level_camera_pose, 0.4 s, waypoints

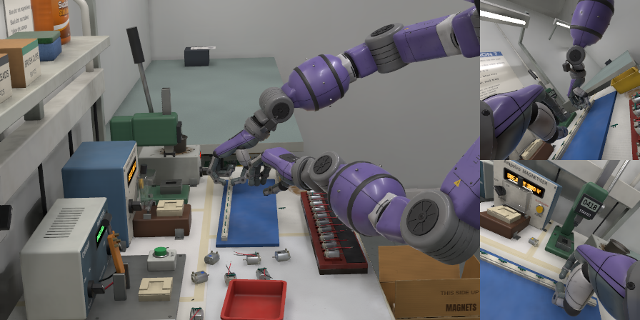R -40 546 1633, -5 99 -13, -99 -3 14, 1, tips 18 35 106, 18 59 108, 7 43 74, -10 40 66. L 40 486 1458, -45 73 51, 44 68 -59, 10, tips 15 -34 124, 21 -59 126, 4 -59 125, -12 -60 122. Base. Camera 570, -1 28 96, 100 3 0
R490636658495599487401497514001t500500500i500500500m500500500r500500500 L510622615455573551544568441010t500500500i500500500m500500500r500500500 B500500500

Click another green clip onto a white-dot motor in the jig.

R490639658495599487401497513001 L510621615455573550544568441010
